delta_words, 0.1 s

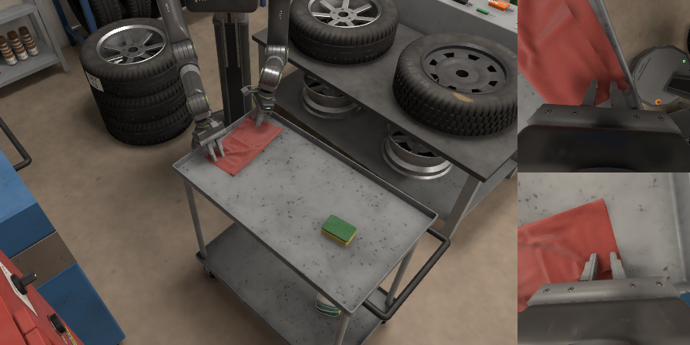R -184 1199 1126, 26 91 -33, -78 0 -62, 23. L -41 1199 1311, -27 96 -9, -28 1 96, 23. Camera 2001, -2 76 66, 100 3 0

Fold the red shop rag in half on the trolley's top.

R down 4 tipaway 1 close 5 L down 3 tipaway 0 close 4
